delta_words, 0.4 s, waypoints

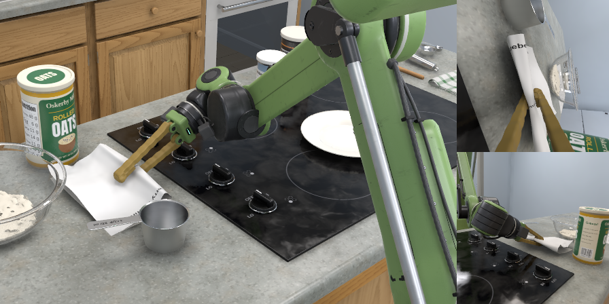R -162 704 1103, -67 45 -59, -34 -89 -29, 2. Camera 732, 2 50 86, 100 -5 0

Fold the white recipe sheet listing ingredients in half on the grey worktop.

R right 5 up 3 away 5 tipaway 11 tipright 13 open 32
